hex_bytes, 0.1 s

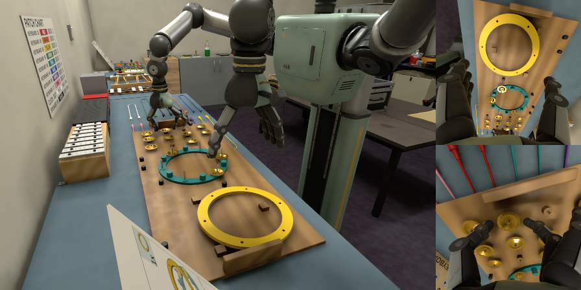R -217 381 970, 3 100 1, 98 -3 19, 53, tips 0 -36 145, 23 102 129, 0 35 146, -23 102 129. L 57 226 478, 0 100 0, -90 0 -43, 126, tips 0 76 145, 23 -74 147, 0 -74 147, -23 -74 147. Base. Camera 1239, 0 43 90, 100 0 0

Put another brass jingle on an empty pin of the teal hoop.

8027FC80F800800800941800800800800800800800800800800800800800800800800800800000800800800800800800800800800800800800800800800
